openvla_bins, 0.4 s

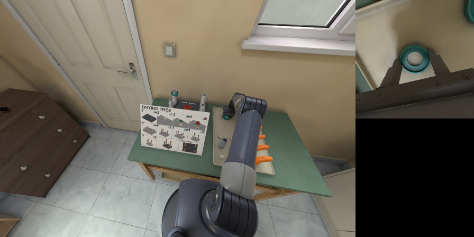R 410 -17 983, 2 52 85, 99 12 -10, 55. Base. Head 10 51. Camera 769, 0 -63 -77

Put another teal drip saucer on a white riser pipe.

127 99 93 128 128 128 106 128 128 128 128 128
